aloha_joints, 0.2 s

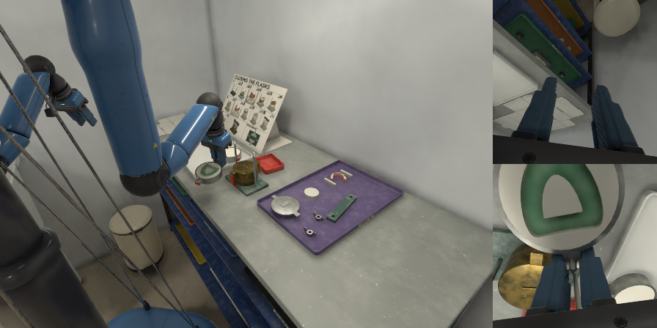R joints 11 -10 114 2 -97 13, 401 -269 107, 15 1 -99, 39 92 6, 16. L joints 0 -10 139 0 -104 -2, 417 217 250, 42 0 -91, 2 100 1, 38. Torso joints 842. Base. Camera -365 -518 580, 84 17 -52, 16 -99 -6
[0.006, -0.177, 2.425, 0.003, -1.815, -0.028, 0.40, 0.187, -0.166, 1.997, 0.034, -1.684, 0.227, 0.17, 0.842, 0.000, 0.000, 0.000]

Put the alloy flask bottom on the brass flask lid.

[0.006, -0.178, 2.425, 0.003, -1.815, -0.028, 0.40, 0.250, -0.116, 1.952, 0.013, -1.780, 0.389, 0.00, 0.842, 0.000, 0.000, 0.000]
